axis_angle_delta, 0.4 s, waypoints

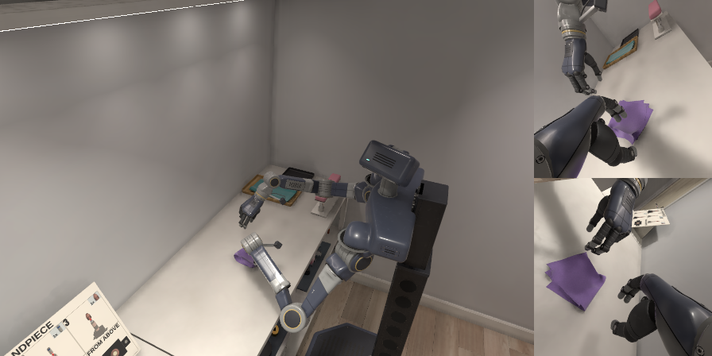R 613 -10 131, 30 -4 -95, 19 98 2, 40, tips 15 19 124, 24 74 125, 6 74 125, -10 40 66, -21 39 60. L 498 134 89, 5 -11 -99, -45 89 -12, 54, tips 15 -12 125, 24 -81 125, 6 -81 125, -10 -40 66, -22 -39 59. Base. Camera -29 1184 1179, 36 -78 -51, -90 -43 2

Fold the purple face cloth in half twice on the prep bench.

right position: 0.3 -1.1 0.4; rotation: -0.12 -0.21 0.97 11.4; thumb: 0.0 0.0 0.0; index: 0.0 0.1 0.0; middle: 0.0 -0.1 0.0; ring: 0.0 0.0 0.0; little: 0.0 0.0 0.0
left position: -0.1 -8.0 -2.5; rotation: 0.55 0.34 0.76 10.7; gripper: 5.4; thumb: 0.0 0.0 0.0; index: 0.0 0.0 0.0; middle: 0.0 0.0 0.0; ring: 0.0 0.0 -0.1; little: 0.0 0.0 -0.1
base: 0.0 0.0 0.0
